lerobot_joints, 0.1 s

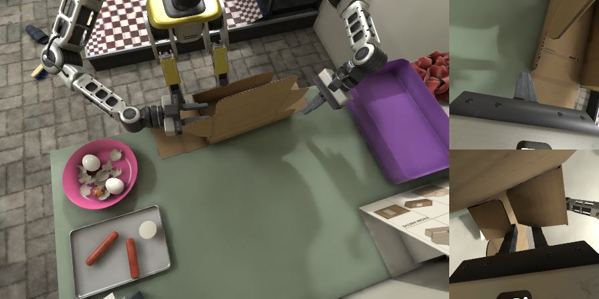R joints 35 46 -51 96 141 -45 98, 446 -55 874, 12 99 -7, -98 13 13, 29. L joints 64 54 -59 80 102 -80 -60, 516 257 861, 8 -53 -84, -99 -16 1, 0. Torso joints 330. Base. Camera 793 -127 1498, -32 14 -94, 29 96 4
{"right_j1.pos": 34.7, "right_j2.pos": 45.7, "right_j3.pos": -50.8, "right_j4.pos": 95.9, "right_j5.pos": 141.2, "right_j6.pos": -45.4, "right_j7.pos": 98.3, "right_grip.pos": 26, "left_j1.pos": 64.1, "left_j2.pos": 53.7, "left_j3.pos": -58.9, "left_j4.pos": 79.6, "left_j5.pos": 101.8, "left_j6.pos": -80.4, "left_j7.pos": -60.5, "left_grip.pos": 0, "t1.pos": 329.6, "forward.pos": 0.0, "left.pos": 0.0, "turn_left.pos": 0.0}

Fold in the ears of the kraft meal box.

{"right_j1.pos": 34.6, "right_j2.pos": 45.4, "right_j3.pos": -51.4, "right_j4.pos": 94.8, "right_j5.pos": 140.7, "right_j6.pos": -45.6, "right_j7.pos": 98.1, "right_grip.pos": 28, "left_j1.pos": 62.6, "left_j2.pos": 50.3, "left_j3.pos": -60.3, "left_j4.pos": 79.5, "left_j5.pos": 102.9, "left_j6.pos": -75.7, "left_j7.pos": -60.9, "left_grip.pos": 0, "t1.pos": 329.1, "forward.pos": -0.1, "left.pos": 0.0, "turn_left.pos": 0.0}
